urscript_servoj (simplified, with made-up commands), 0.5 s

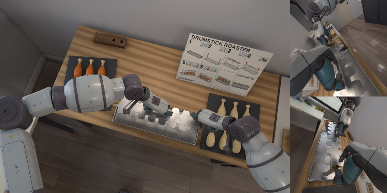R joints 92 61 -76 108 97 -58 -25, 655 -208 177, 0 0 -100, 39 92 0, 16, tips 24 32 133, 26 82 135, 9 55 93. L joints 113 41 -102 102 115 -47 -40, 651 16 176, 0 -3 -100, -1 100 -3, 23, tips 24 -28 133, 25 -89 135, 9 -54 93. Torso joints 507. Base. Camera 418 12 1216, 27 8 -96, 28 -96 0
right: servoj([1.6115, 1.0699, -1.3229, 1.8902, 1.6937, -1.0108, -0.4423])
right: rq_move(220)
right: set_thumb([0.024, 0.032, 0.133])
right: set_index([0.026, 0.082, 0.135])
right: set_middle([0.009, 0.055, 0.093])
left: servoj([1.9691, 0.7192, -1.7870, 1.7877, 1.9995, -0.8238, -0.6951])
left: rq_move(206)
left: set_thumb([0.024, -0.028, 0.133])
left: set_index([0.025, -0.089, 0.135])
left: set_middle([0.009, -0.054, 0.093])
set_torso([0.507])
set_base([0.000, 0.000, 0.0000])

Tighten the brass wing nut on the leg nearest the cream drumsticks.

right: servoj([1.6065, 1.1031, -1.3705, 1.9837, 1.3960, -0.9218, 0.0448])
right: rq_move(237)
right: set_thumb([0.025, 0.038, 0.133])
right: set_index([0.026, 0.078, 0.135])
right: set_middle([0.009, 0.054, 0.093])
left: servoj([1.9635, 0.7075, -1.8075, 1.7780, 1.9757, -0.8218, -0.6876])
left: rq_move(197)
left: set_thumb([0.025, -0.027, 0.133])
left: set_index([0.023, -0.095, 0.140])
set_base([0.000, 0.000, 0.0001])
